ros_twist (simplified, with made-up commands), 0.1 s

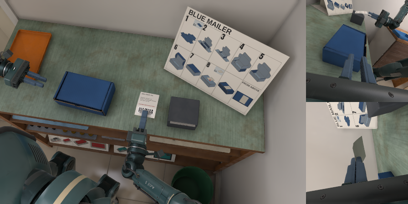R 425 -218 133, 96 27 0, 0 0 -100, 0. L 370 222 113, 19 -93 -33, -96 -24 14, 17. Base. Camera 146 -380 984, 36 17 -92, 44 -90 1

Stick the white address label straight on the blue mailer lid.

right_twist: {linear: {x: -0.025, y: 0.131, z: 0.002}, angular: {x: 0.00, y: 0.00, z: 0.00}}
right_gripper: {position: 0.000}
left_twist: {linear: {x: 0.046, y: -0.039, z: -0.002}, angular: {x: 0.29, y: 0.02, z: -0.04}}
left_gripper: {position: 0.026}
cmd_vel: {linear: {x: 0.000, y: 0.000}, angular: {z: 0.00}}
